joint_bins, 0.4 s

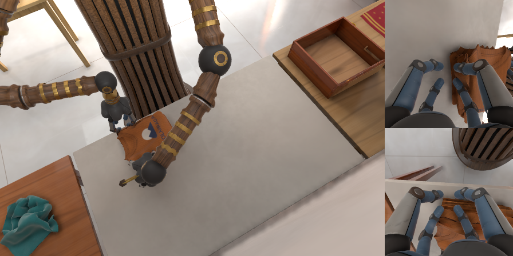R joints 68 57 -143 132 25 -89 32, 316 -203 832, 7 -13 -99, 60 80 -6, 42, tips 0 -32 179, 32 0 179, 2 29 178, -32 -2 178. L joints 2 52 -83 58 80 -80 104, 569 -155 824, -40 -18 -90, -54 -75 39, 43, tips 0 30 178, 32 0 179, 0 -32 179, -30 -1 178. Torso joints 500. Base. Camera 944 -10 1855, -42 9 -90, 36 93 -7

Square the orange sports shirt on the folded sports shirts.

128 128 128 128 126 129 128 65 128 128 128 128 128 128 126 131 129 128 129 129 129 128 128 131 127 128 130 62 128 129 128 128 128 128 128 128 128 126 129 128 128 128 128 128
